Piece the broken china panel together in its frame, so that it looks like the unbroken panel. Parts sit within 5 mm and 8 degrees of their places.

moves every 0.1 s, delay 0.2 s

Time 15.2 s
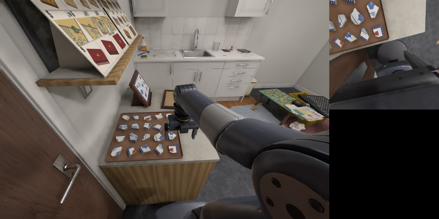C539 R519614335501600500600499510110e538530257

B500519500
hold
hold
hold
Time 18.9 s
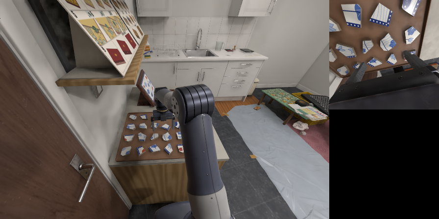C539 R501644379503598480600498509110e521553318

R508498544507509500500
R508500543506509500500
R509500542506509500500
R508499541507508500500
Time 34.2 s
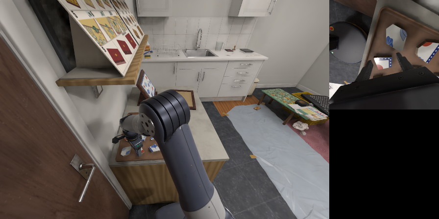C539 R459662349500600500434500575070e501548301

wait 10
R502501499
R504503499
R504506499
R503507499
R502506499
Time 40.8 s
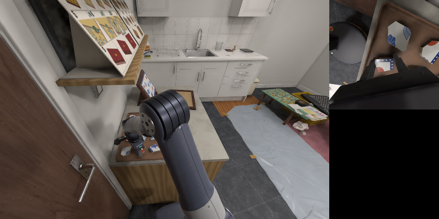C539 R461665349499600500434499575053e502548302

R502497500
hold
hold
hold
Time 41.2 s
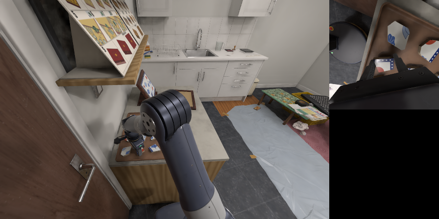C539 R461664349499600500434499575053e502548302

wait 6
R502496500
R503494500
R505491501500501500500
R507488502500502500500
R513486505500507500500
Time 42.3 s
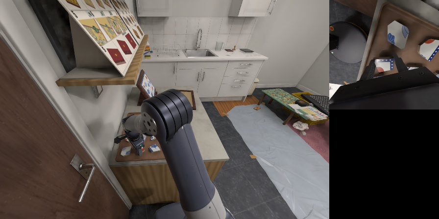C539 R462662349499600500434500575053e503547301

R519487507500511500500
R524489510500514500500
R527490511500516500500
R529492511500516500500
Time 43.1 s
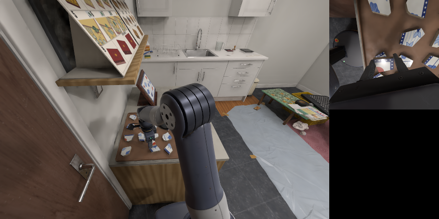C539 R482653358500600500469500595053e515542300

R529498512500516500500
R529499513500516500500
R529498514500516500500
R528498513500516499500
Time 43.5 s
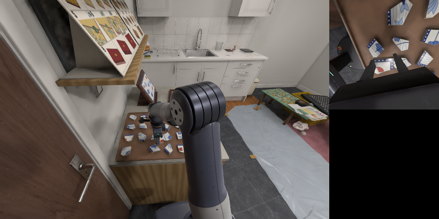C539 R494652363499600500493500600053e520542302

R528498512501516499500
R528498512501516500500
R528497513500516500500
R528498513500516500500
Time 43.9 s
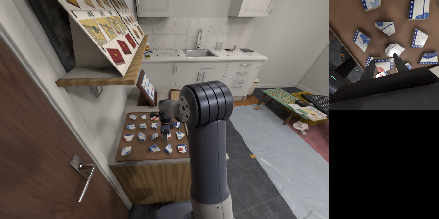C539 R506652369499600501518500598053e525542304

R529499512500516500500
R528499510500515500500
R524498509500513500500
R520498508500511500500
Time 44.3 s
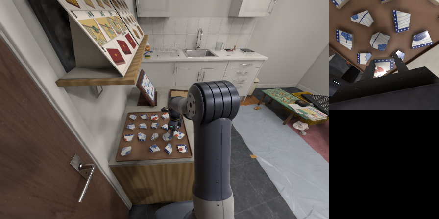C539 R518651375499600500540500591053e530543307

R515498506500508499500
R510498503500505499500
R505499501500503500500
hold
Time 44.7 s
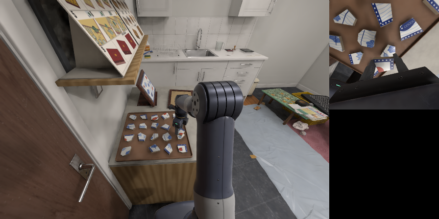C539 R525651378500600500552500585053e532544308

R501499500
R501499499
hold
hold
hold
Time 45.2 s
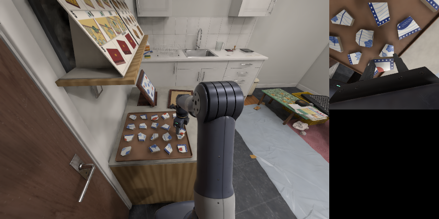C539 R526651378500600500553500585053e532544309

B500497500
B500488499
B499475498
B499462497
B499452496
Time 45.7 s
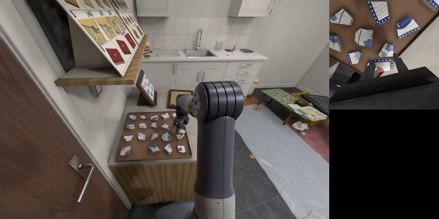C539 R526651378500600500553500585053e535544309

B499445496
B498441496
B498438495
B499439495
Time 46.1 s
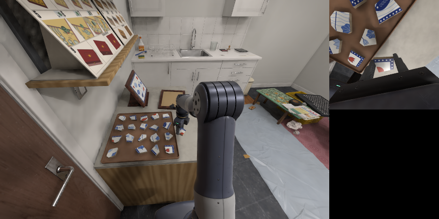C539 R526651378499600500553500585053e536544309

B499444496
B499451496
B499459497
B499471498
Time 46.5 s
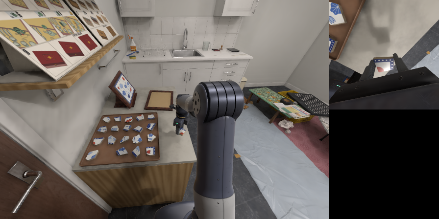C539 R525651378499600500553500585053e535544309

B499484498
B500495500
B500497506
B500493512
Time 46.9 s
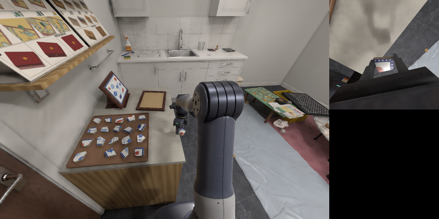C539 R525651378499600500553500585053e532544309

B500489518
B501485525
B501481532
B501477538
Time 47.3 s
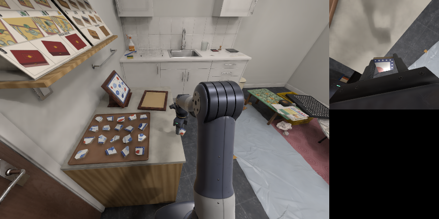C539 R526651378500600500553500585053e533544309

B501474542
B502470549
B502467554
B503464560
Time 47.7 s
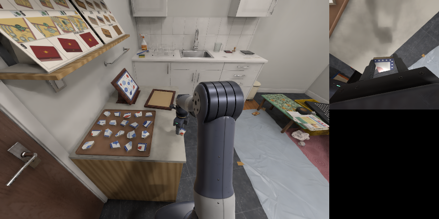C539 R526651378500600500553500585053e533544309

B503462564
B503459568
B503457571
B504454576
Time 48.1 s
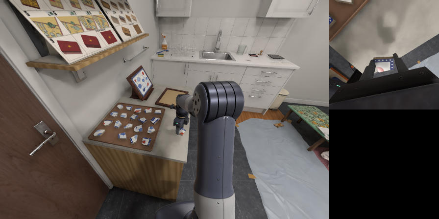C539 R525651378500600500553500585053e533544309

B504453577
B504453579
B504452581
B504450583
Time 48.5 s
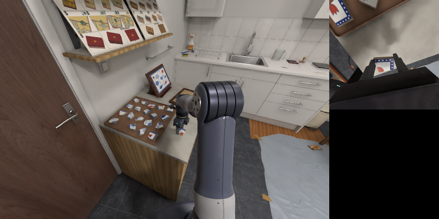C539 R525651378500600500553500585053e533544309

B504449583
B505449584
B505451582
B505451582
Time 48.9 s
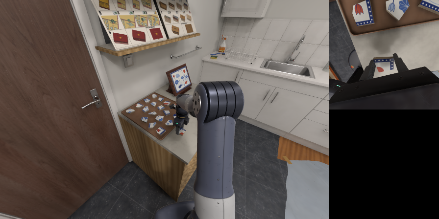C539 R525651378500600500553500585053e533544309

B504450582
B504453578
B504454577
B503456572
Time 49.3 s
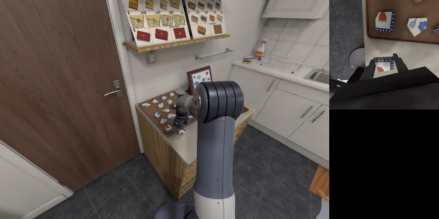C539 R526651378500600500553500585053e533544309

B503458569
B503460566
B503463561
B502466557
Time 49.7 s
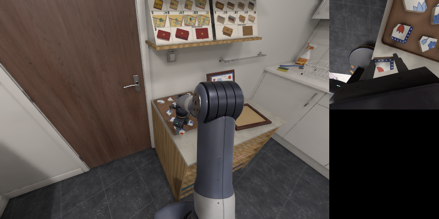C539 R525651378500600500553500585053e533544309

B502469553
B502472547
B501475540
B501479535
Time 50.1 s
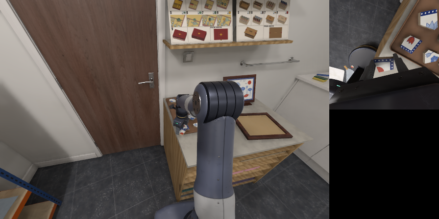C539 R525651378500600500553500585053e532544309

B501483529
B500486523
B500490516
B500495509
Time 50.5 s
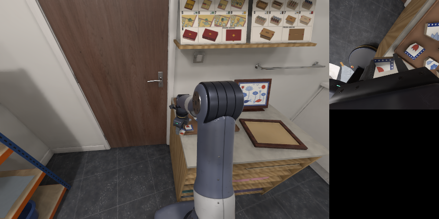C539 R525651378500600500553500585053e533544308

B500497503
B500494500
B501486499
B501476500
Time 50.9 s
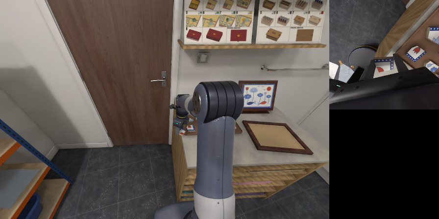C539 R526651378500600500553500585053e533544309

B501467500
B501458500
B501451500
B501445500
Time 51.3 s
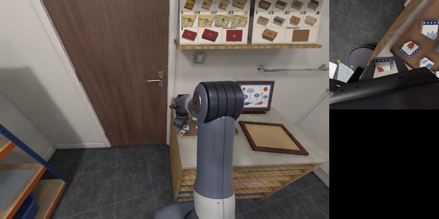C539 R526651378500600500553500585053e535544309

B501441499
B501437499
B501435500
B502433500
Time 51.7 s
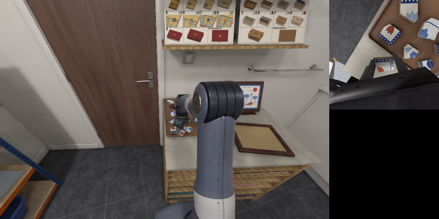C539 R526651378500600500553500585053e536544309

B502432500
B502433500
B501436500
B501439500
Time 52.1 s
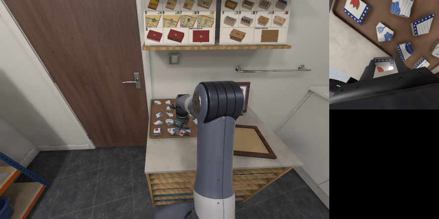C539 R525651378499600500553500585053e536544309

B501445500
B501450500
B501457500
B501465500
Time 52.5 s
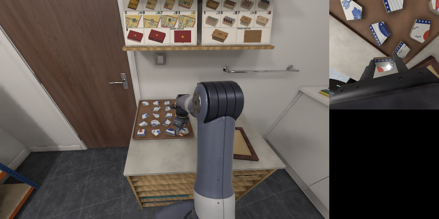C539 R525651378499600500553500585053e535544309

B501474500
B501483500
B500492500
hold
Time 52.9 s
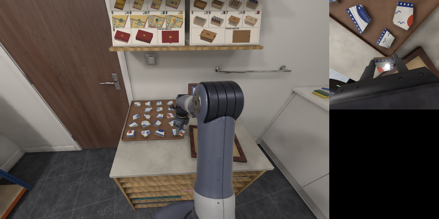C539 R525651378499600500553500585053e532544309

hold
hold
hold
R504499498500502500500
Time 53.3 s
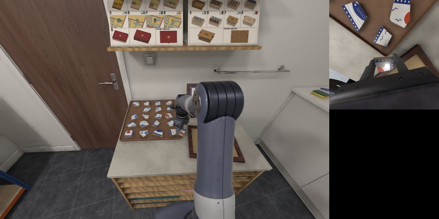C539 R526651378500600500553500585053e532544309

R509498497500504500500
R517497497500507500500
R524497496500511500500
R531497494500514500500
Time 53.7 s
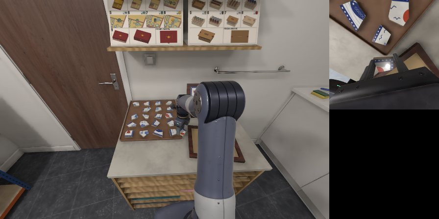C539 R528650377500600500557500582053e534543308

R535497494500515500500
R537498494500516499500
R535498494500516499500
R533498493500516500500
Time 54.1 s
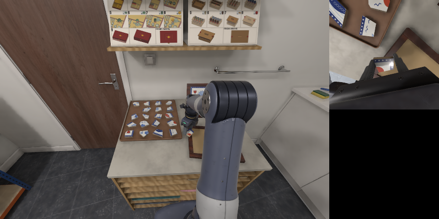C539 R542650375499600500573501568053e540542306

R532499493500516500500
R533499494500516499500
R535498494500516499500
R535498494500516500500
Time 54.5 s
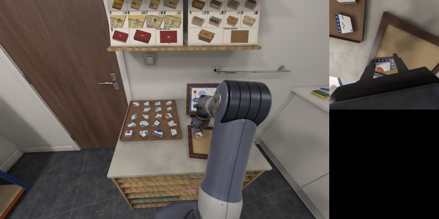C539 R557649373500600500588500548053e545542304

R533498495500515500500
R531499495500514499500
R527500495500512499500
R518499496500508500500
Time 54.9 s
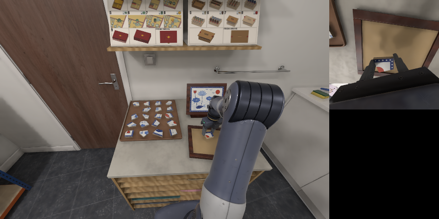C539 R572649370500600500597500526053e551542304

R510499497500505500500
R504499498
R501499499500501500500
hold
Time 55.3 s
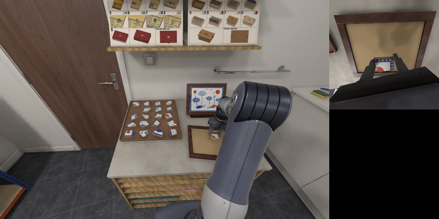C539 R579649369500600500599500515053e553543304

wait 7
R499500499
hold
hold
hold
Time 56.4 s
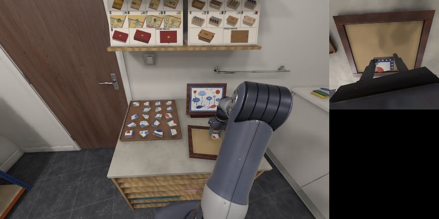C539 R579649369500600500599500514053e553543304

R503499501
R507500503
R512502507
R516503510
R520503513
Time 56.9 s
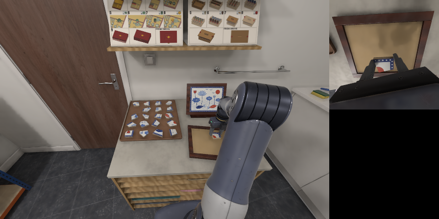C539 R581649370500600500599500514053e555544305

R522503514
R521505515
R521506515
R521507515
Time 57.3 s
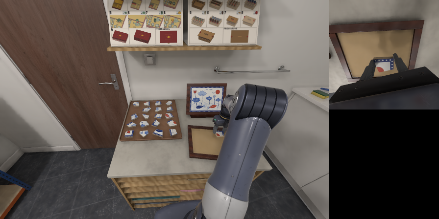C539 R589651376500600500599500515053e560549311

R521507515
R520509514
R519511514
R517514512
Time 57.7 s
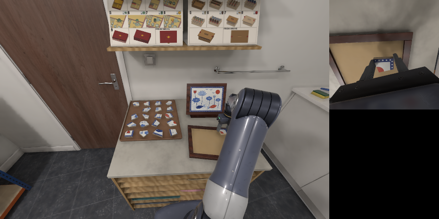C539 R599654383500600500599500514053e566556317

R513515509
R508512504
R503507501
R500503500
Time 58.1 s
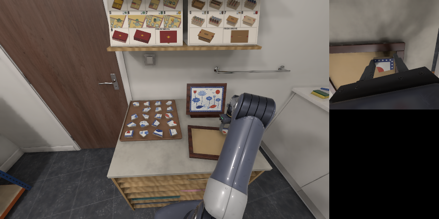C539 R605661388500600500599500515053e570563322

hold
hold
hold
hold
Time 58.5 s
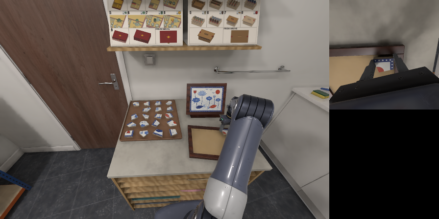C539 R606662388500600500599500514053e570564323

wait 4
R500499499
R501499499500501500500
R502500499
R502500499
R502500499
R502500498
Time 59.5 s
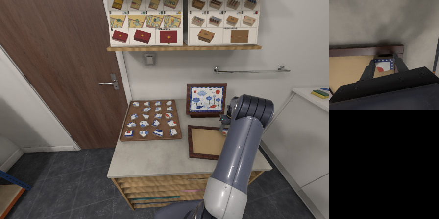C539 R606663388500600500599500514053e570564323

hold
hold
R500499499
hold
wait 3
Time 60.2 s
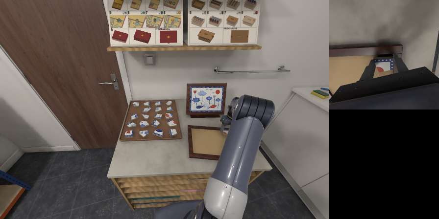C539 R607663388500600500599500514053e571564323

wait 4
R500500499
R500500500
R500500500
R500500501
R501500501
R501500501
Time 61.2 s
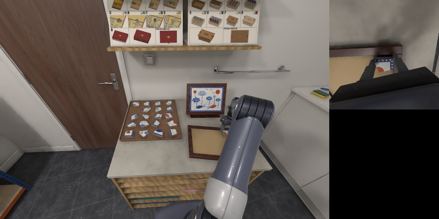C539 R607663388500600500599500514053e571565323

R500500501
hold
R500499500
hold
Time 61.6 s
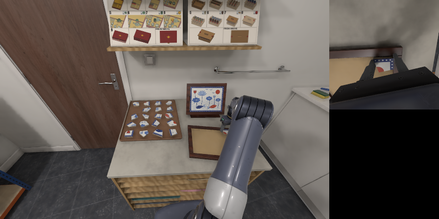C539 R607664389500600500599500514053e571565323

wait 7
R500499499500500500514
R500499499500500500509
hold
hold
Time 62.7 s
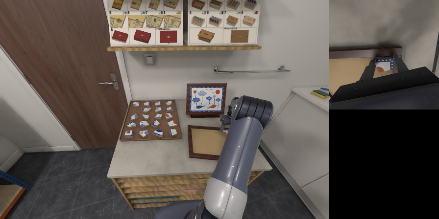C539 R608664389500600500599500514062e571565324

hold
R499498499
R499497499
R500497499
R500498499
hold
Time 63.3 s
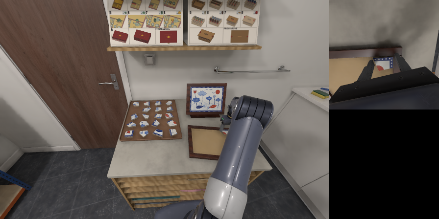C539 R607663389500600500599500514062e571565323

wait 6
R499495499
R498491499
R493486498
R487483496
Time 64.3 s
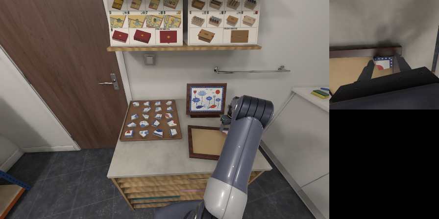C539 R607662389500600500599500514062e571564323

R477481495500497500500
R467481494500493500510
R459484495500490500500
R454489495500488500500
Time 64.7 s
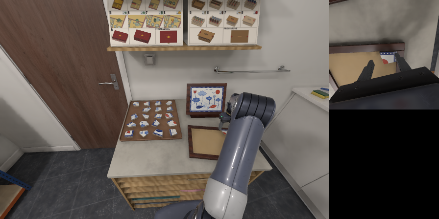C539 R600655388500600500599500517062e565557319

R453494494500487500500
R455496493500487500500
R456497493500487500500
R456497493500487501500
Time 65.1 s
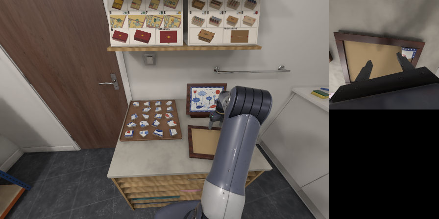C539 R580651385501600500594499534072e554550315

R459498493499487501500
R459498493500486500500
R457499492500487500500
R455499490500487501500
